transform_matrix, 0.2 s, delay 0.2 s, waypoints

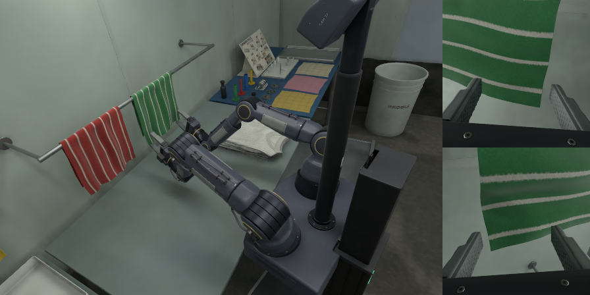R 799 -94 1063, 90 0 43, -43 1 90, 80. L 750 111 1062, 90 0 43, 43 0 -90, 80. Base. Camera -217 599 1772, 57 -54 -61, -74 -66 -11
right matrix: 0.004 -0.427 0.904 0.799 1.000 0.006 -0.002 -0.094 -0.004 0.904 0.427 1.063; gripper: 0.080
left matrix: -0.003 0.426 0.905 0.750 -1.000 -0.002 -0.002 0.111 0.001 -0.905 0.426 1.062; gripper: 0.080
base: 0.000 0.000 0.000

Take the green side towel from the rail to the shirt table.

right matrix: -0.009 -0.420 0.907 0.805 1.000 0.002 0.011 -0.094 -0.006 0.907 0.420 1.076; gripper: 0.081
left matrix: -0.014 0.416 0.909 0.755 -1.000 -0.001 -0.015 0.111 -0.005 -0.909 0.416 1.074
base: 0.001 0.000 -0.001
